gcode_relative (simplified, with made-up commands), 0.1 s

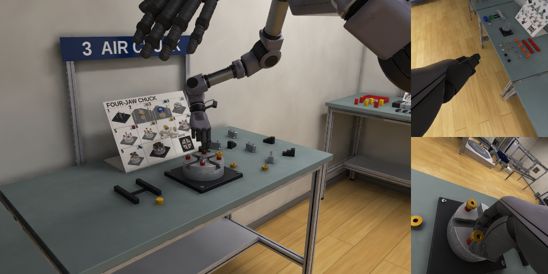R 255 -413 955, 0 0 -100, 1 100 0, 19, tips 16 29 124, 22 63 125, 5 63 125, -12 43 56, -28 40 50. L 447 331 1402, -6 -50 -87, -78 -52 35, 29, tips 55 -104 74, 30 -143 97, 5 -154 102, -20 -144 98, -44 -120 88. Base. Camera 556 882 1410, -22 -93 -30, -97 23 1

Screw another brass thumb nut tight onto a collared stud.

T1 G91 G1 X-0.2 Y0.7 Z-0.1 A-0.2 B0.2 C-7.2 S4.8
T2 G91 G1 X0.0 Y0.0 Z0.0 A0.0 B0.0 C0.0 S29.1
